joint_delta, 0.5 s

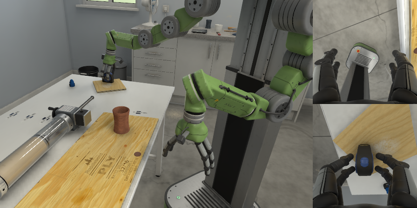R joints 74 49 2 37 156 96 31, 278 -789 54, 12 -11 -99, 70 71 0, 52, tips 18 -34 147, 18 34 147, -18 34 147, -18 -34 147. L joints -12 -31 52 94 116 152 -117, 373 133 89, 0 0 -100, 42 -91 0, 126, tips 18 74 147, 18 -74 147, -18 -74 147, -18 74 147. Torso joints 688. Camera 780 540 567, -50 -74 -45, -84 54 5

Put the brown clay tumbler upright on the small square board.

R492353673659364766371502t500498500i500502500m500503500r500497500 L501500500500500500500500
